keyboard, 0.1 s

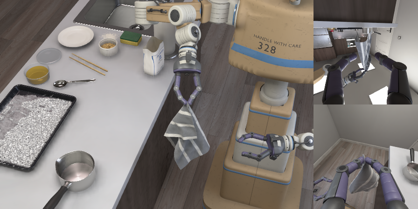R 73 1008 1025, -5 47 -88, -100 0 6, 0, tips 0 -11 148, 0 4 148. L 290 1265 1036, -100 -1 -9, 9 4 -99, 44, tips 0 31 146, 0 -30 146. Camera 2239, -2 71 71, 100 2 0

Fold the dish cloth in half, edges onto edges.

R> d4 r3 w1 L> d2 r2 w1 i3 e1 j1 x20 thumb 0 -10 -3 index 0 14 -4
